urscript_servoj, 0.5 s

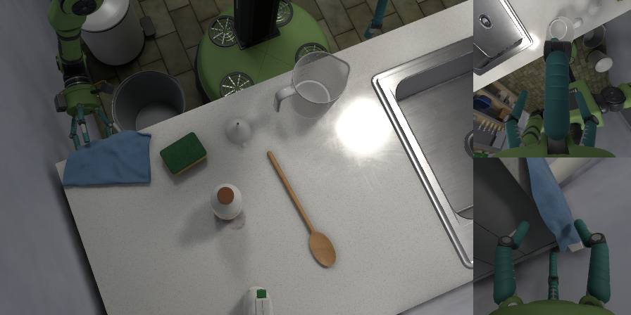R joints 4 86 -93 70 96 87 105, 305 -639 876, 99 -10 0, 0 0 100, 80. L joints 143 -12 -108 36 145 -115 53, 409 -61 1323, 0 0 -100, 0 -100 0, 102. Torso joints 728. Camera 711 -426 2055, -20 8 -98, 39 92 0
servoj([0.0671, 1.5034, -1.6162, 1.2288, 1.6673, 1.5174, 1.8396]) # right
rq_move(56) # right
servoj([2.4992, -0.2134, -1.8787, 0.6363, 2.5302, -2.0087, 0.9285]) # left
rq_move(0) # left
set_torso([0.728])

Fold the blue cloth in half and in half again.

servoj([0.0814, 1.5219, -1.6012, 1.2411, 1.6580, 1.4892, 1.8436]) # right
rq_move(88) # right
